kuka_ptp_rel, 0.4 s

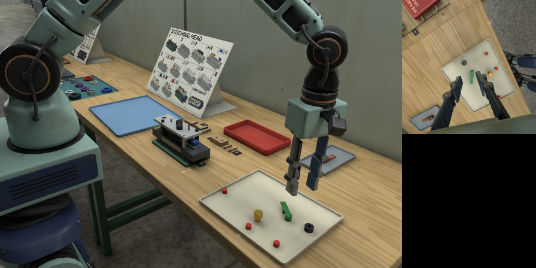R joints 22 42 -28 93 24 51 46, 431 -353 114, -1 1 -100, -97 25 1, 40. Torso joints 430. Base. Camera -107 -693 522, 55 71 -45, 79 -61 1

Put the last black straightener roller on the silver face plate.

PTP_REL {A1 4.40, A2 7.45, A3 2.19, A4 -4.92, A5 2.29, A6 -2.52, A7 -2.82}
